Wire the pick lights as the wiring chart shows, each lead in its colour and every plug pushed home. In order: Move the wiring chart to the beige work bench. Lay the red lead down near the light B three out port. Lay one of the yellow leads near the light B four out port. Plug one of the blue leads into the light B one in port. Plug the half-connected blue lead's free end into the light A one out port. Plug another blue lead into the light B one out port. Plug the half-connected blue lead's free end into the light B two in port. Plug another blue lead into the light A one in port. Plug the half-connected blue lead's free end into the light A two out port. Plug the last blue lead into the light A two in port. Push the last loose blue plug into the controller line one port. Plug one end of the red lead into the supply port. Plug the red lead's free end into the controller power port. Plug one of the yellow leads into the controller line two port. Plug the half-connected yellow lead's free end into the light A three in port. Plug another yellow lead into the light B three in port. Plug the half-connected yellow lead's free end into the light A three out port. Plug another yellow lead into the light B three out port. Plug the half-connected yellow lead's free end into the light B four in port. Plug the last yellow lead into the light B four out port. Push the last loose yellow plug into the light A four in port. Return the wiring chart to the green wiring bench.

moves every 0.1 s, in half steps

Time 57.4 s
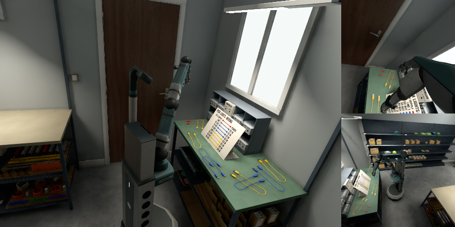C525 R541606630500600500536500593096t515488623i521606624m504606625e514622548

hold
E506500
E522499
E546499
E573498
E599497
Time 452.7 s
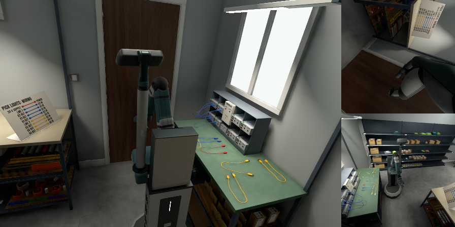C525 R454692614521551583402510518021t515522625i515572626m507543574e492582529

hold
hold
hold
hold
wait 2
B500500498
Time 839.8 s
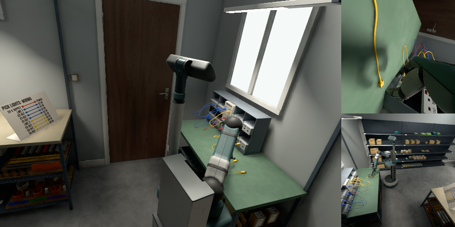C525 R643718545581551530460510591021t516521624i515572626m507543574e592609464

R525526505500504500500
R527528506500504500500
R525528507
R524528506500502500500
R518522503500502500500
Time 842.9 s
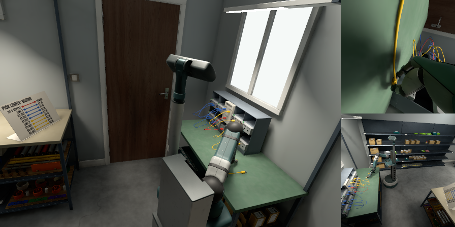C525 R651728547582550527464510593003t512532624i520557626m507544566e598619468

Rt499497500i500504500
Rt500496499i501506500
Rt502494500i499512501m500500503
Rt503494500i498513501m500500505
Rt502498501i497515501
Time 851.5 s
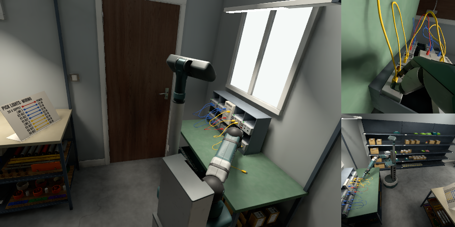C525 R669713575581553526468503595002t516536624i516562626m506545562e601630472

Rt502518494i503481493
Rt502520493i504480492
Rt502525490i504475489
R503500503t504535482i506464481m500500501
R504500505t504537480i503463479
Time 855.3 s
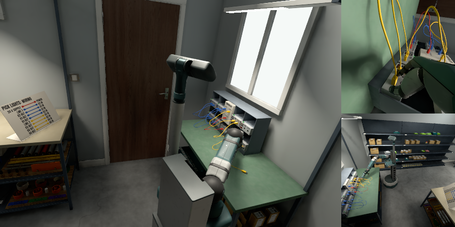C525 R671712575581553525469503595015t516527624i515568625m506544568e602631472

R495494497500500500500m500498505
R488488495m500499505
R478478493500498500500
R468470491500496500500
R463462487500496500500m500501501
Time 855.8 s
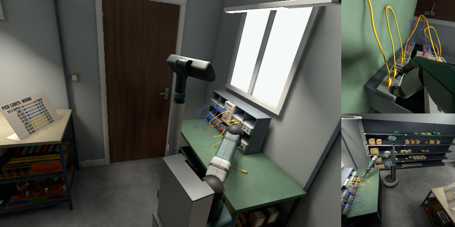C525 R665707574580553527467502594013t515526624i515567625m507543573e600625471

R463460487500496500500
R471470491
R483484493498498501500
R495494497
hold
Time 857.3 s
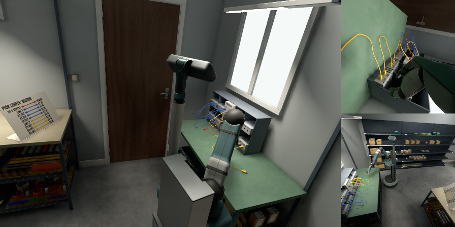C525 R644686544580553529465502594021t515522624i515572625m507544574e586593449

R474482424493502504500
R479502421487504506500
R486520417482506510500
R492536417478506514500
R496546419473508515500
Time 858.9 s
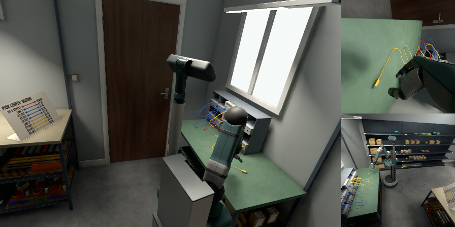C525 R638698510570571504471522593021t515522624i515572625m507544574e581584434

R526500509511534525500
R533500511515544532500
R536500511516548537500
R537500513517552538500
R542500514520556538500
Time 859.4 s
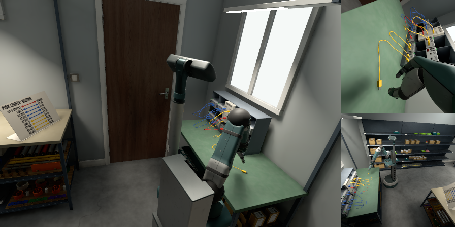C525 R647699513541591491511505599021t515522624i515572625m507544574e586587437

R543502513522558537500
R543504510520556535500
R540512510518550532500
R538522510515544527500
R533536508512532516500
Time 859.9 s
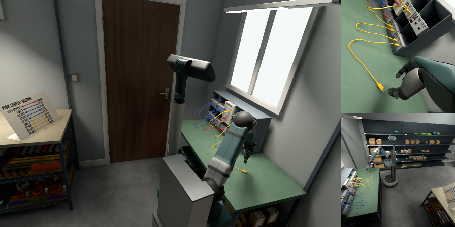C525 R656703517509599495555499583021t515522624i515572625m507544574e594592442

R527546506508518509500
R520550504504510505500
R514546504
R507530499
R504514499
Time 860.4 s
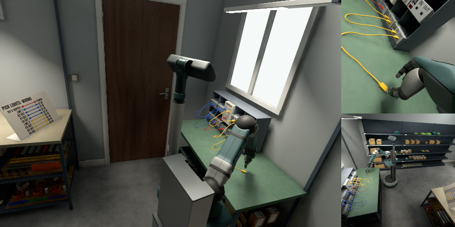C525 R660714518505600497561499579021t515522624i515572625m507544574e601599447

R502506499
hold
hold
hold
R497514500
R497530500
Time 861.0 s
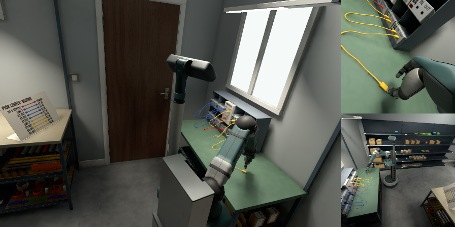C525 R660715517506600497561499580021t515522624i515572625m507544574e601600448

R497542500
R497546500498498501500
R497540500
R497530500
R497522500
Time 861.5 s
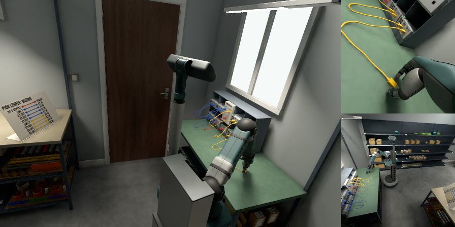C525 R659726518505600496560500580021t515522624i515572625m507544574e605606452

R497516500
R500508500
hold
R499504498500500500500t500505500i500496500
hold
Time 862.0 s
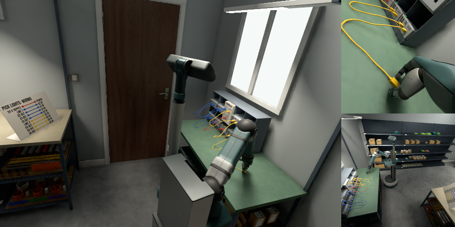C525 R659728518505600497560500580020t515522624i515571625m507544574e605607453

Ri500495500
Rt500505500i500495500
Rt500505500i500495500
Rt500505500i500495500
Rt500505500i500494500
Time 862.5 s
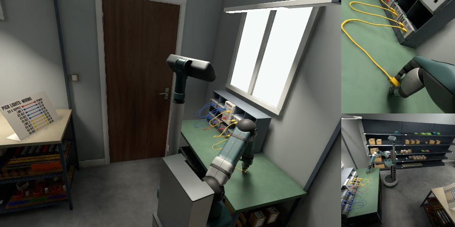C525 R659728518505600497560500580013t515527625i515565626m507544574e605607453

Rt500506500i500494500
Ri501493500
Rt500505500i501492500
R500506497t500505500i501491499
Rt500502499i501494498
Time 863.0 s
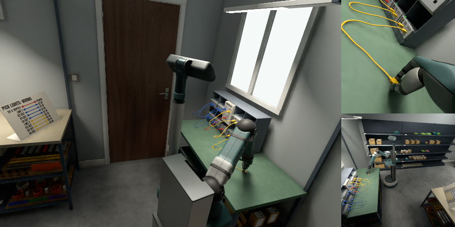C525 R659727518506600497560499580005t515533625i515561627m507544574e605607453

Rt501505498i502491497m500500499
Rt501506498m500500497
Rt501507498i502491497
R497506497497498500500m500500497
R495506497493486492500i501491498m500500497
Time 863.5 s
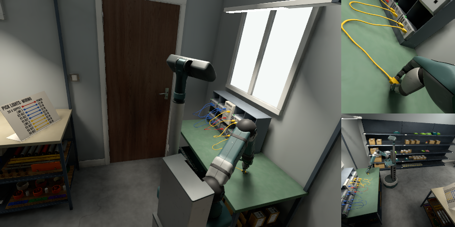C525 R660728518506600497560499580004t515533624i516560626m507544571e605607453

R492504497488474484500
R492504497486462475500m500500497
R492504497484456469500
R490506495485454465500
R490506495487454461500
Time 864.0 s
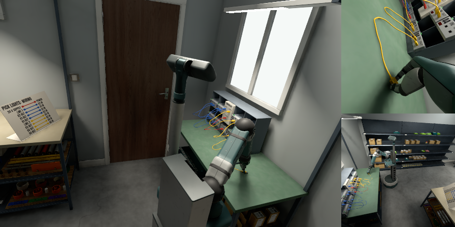C525 R659728517537593493524498597004t516533624i515559627m507544567e603606453

R492508497487456458500
R492508497487458458500
R492510497488458455500
R492510497488460452500
R493512495489464451500
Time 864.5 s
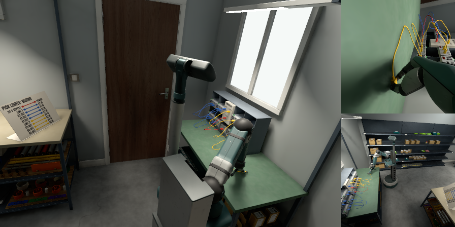C525 R658728517573569505487506599004t516533624i516558626m507544567e603607456

R493512495491468453500
R495512494492474457500
R496510495495480464500
R497508497497490479500
hold
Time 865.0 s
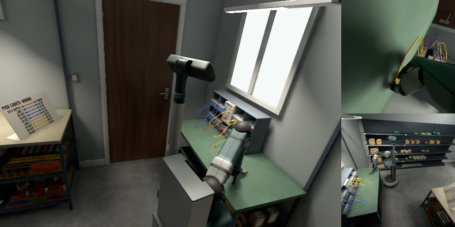C525 R657729517588544518473516595003t516533624i516558626m507544567e604613460

hold
hold
hold
Rt500508498i501492497m500500499
Rt500513496i502486495
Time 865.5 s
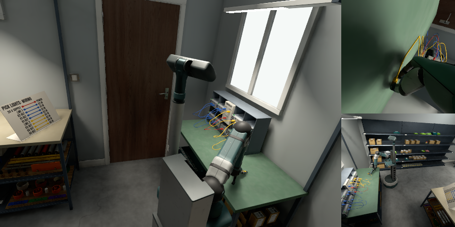C525 R657729517588544518473517595003t516533624i516558626m507544567e604613460

R500502497498500501500t501518494i503482493m500500498
Ri503481493m500500497
Rt502518494
Rm500501498
hold
R499490498
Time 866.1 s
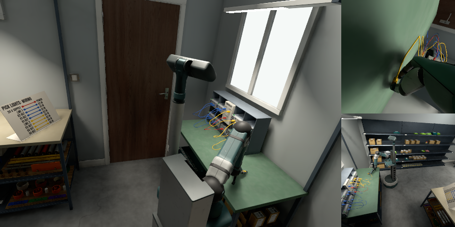C525 R657729517588544517473517595003t515533624i516558626m507545563e604613460

R500474500
R503458500
R503450500
R503448500
R504450502
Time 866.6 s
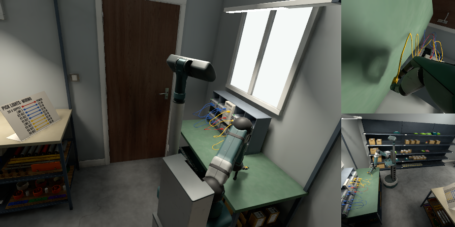C525 R658718517588544517473517595003t515533624i516558626m507545563e600605454

R504464502
R503480500
hold
R500498500
hold
hold
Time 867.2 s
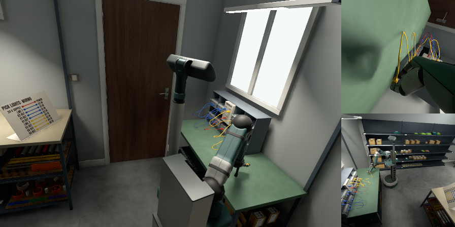C525 R658712517588544517473517595003t515533624i516558626m507545563e598601452

R497480527503498500500
R492458555507496502500
R487444570507494502500
R486440578508492503500
R484436585511492504500
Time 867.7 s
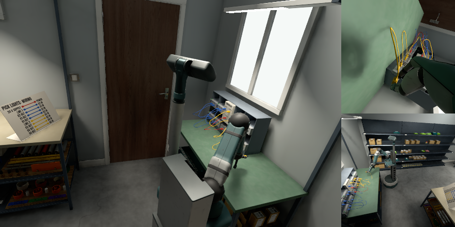C525 R656702531586545523469512594003t515533624i516558626m507545563e594599452

R482432590511492504500
R478430591510492505500
R477430589510492505500
R480436586511494504500
R484442583508494503500
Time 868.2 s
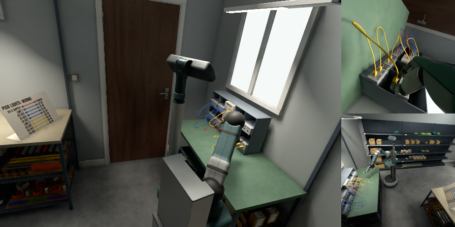C525 R651683556583545532463501593003t515533624i516558626m507545563e589598454

R493454577505496503500
R502466572507496502500
R511480565
R515486556
R515492545
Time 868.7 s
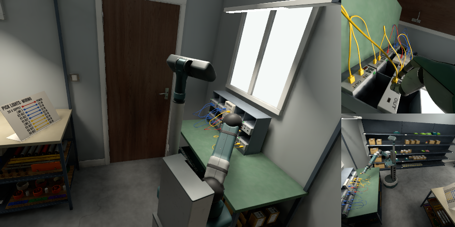C525 R653675575581545536461497592003t515533624i516558626m507545563e590605461

R513494534
R508498522
R504500510
R501498504
hold
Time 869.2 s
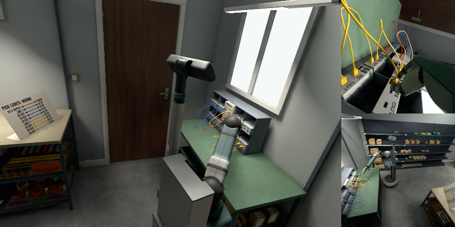C525 R656674580581545536461497592003t515533624i516558626m507545563e591609464

hold
hold
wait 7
R514500507498502501500
R527500513500504503500
R530502516
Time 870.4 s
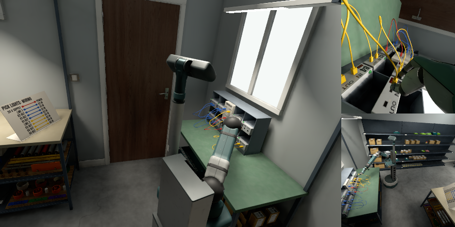C525 R658674581581546535462497592003t515533624i516558626m507545563e592611465

R526500515501502502500
R516500510500502500500
R510500505t503518494m500500499
hold
hold
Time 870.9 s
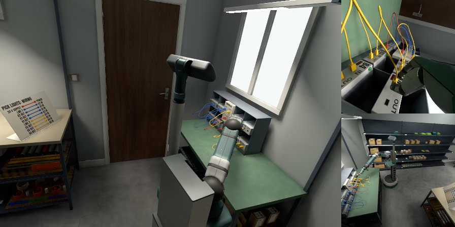C525 R663674584582546534463497593004t515533624i516558626m507545563e594615467

hold
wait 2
R501498502
R504498505
R505500506
R505502506
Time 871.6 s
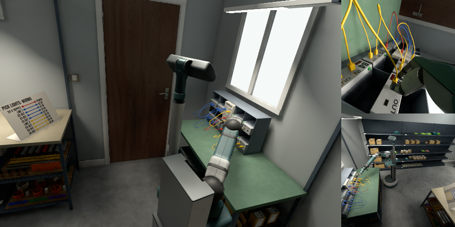C525 R663674585582546534463497593004t516533624i516558626m507545562e595615468

R504500505
hold
R502500499
R503500497
R503498500
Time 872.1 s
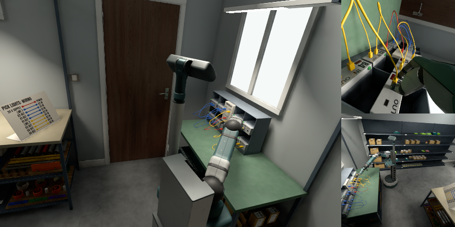C525 R664674585582546534463497593004t516533624i516558626m507545562e595616468

R501496502
R501498504
R501502507
R501506504
R501506502
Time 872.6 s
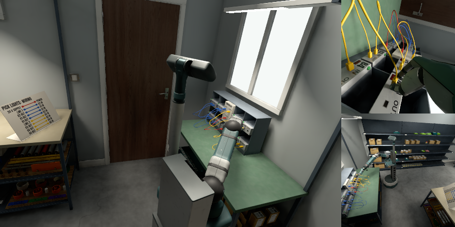C525 R664674586582546534463497593004t517533624i516558626m507545562e595617468

R503502497
R505500496
R504498499
R504496502501500502500
R506498500
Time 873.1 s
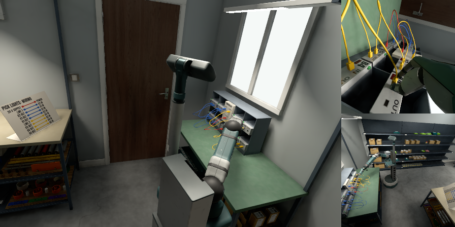C525 R665674586582546534464497593004t516533624i516558626m507545562e596617468

R506500500
R506500500500500500500
hold
hold
hold
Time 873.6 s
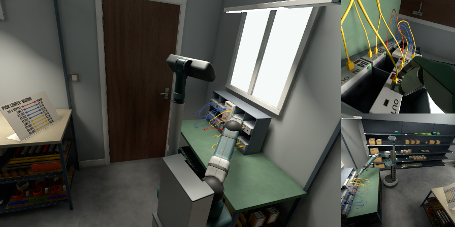C525 R665674586582546534464497593004t516533624i516558626m507545562e596617468

hold
R507500502t501522492i504477490m500500501
R508500503t503534485i507466482
R508498503t504539481i508461477
R507496502t504539480
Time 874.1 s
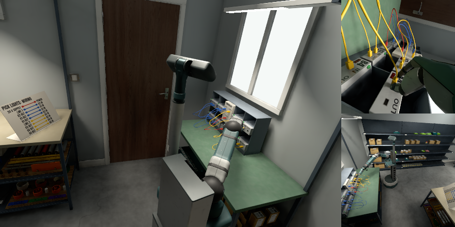C525 R666674586582546533464497593003t516534624i517558626m507545563e596618469

R510498499500502500500
R513500497m500500499
R513504497
R514506501
R514506504
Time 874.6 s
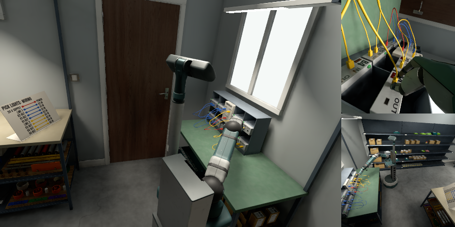C525 R666674586582546533464497593002t516534624i516558626m507545563e596618469

R514506507
R514502509
R514498509
R514498507
R517498507
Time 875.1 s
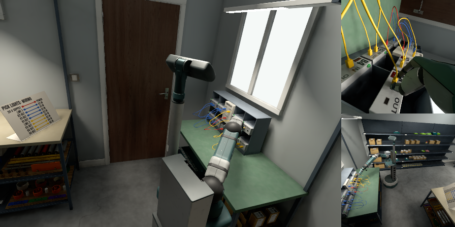C525 R667674587582547533464497593003t516534624i516557626m507545563e597620469

R518500506
R519502507
R519502507
hold
hold
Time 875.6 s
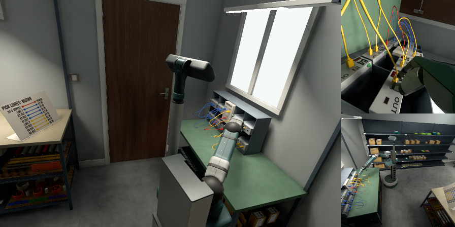C525 R667674587582547532465497593003t517534624i516557626m507545563e597620470

R508502503
R502502499
R497500497
R497500497
R497498497500500500500
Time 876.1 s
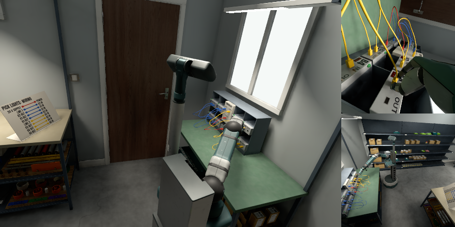C525 R667674586582546533464497593002t516534624i516558626m507545563e597619469

R497498497
R496498498
hold
hold
R497498497
Rt504530487i506469484
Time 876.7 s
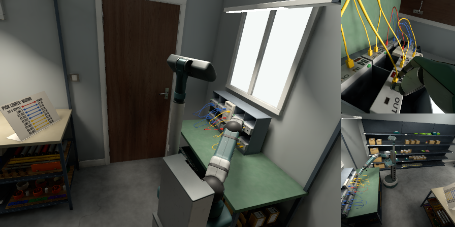C525 R667674586582546533464497593003t515534624i516558626m507545563e596619469

R497498497t501511497i502489496
R499498496t500499500i500501500
Rt500497500i499503500
Rt500495500i499504500
Rt500490499i499510498m500499505
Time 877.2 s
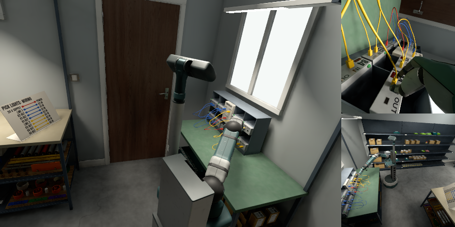C525 R666674586582546533464497593009t515529625i515562626m507545563e596618469

Rt500494500m500499504
Rt500497500i500505499m499499507
R500498500t500501500m499500504
R496494498i500499501m500501504
R489490494i500498500m500500502
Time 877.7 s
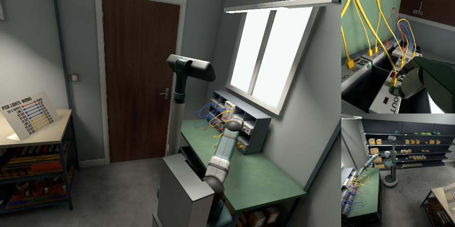C525 R666674586582546533464497593017t515525624i515570625m506544570e596618468

R480480489500498500500m500500502
R468472485i500499500m500500502
R462466480500496500500m500500502
R460464482500496500500m500500502
R471472485
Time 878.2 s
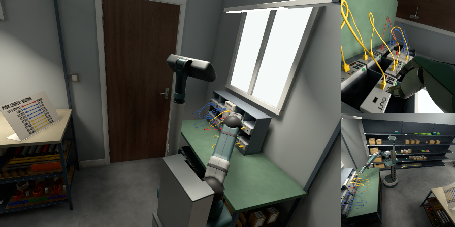C525 R657665582581546536461496592016t515526624i515568626m506544573e591608463

R484484490m500500501
Rm500500501
hold
R500500500
R500500500500500500500
R499498496t500496500i500504500
R491492481
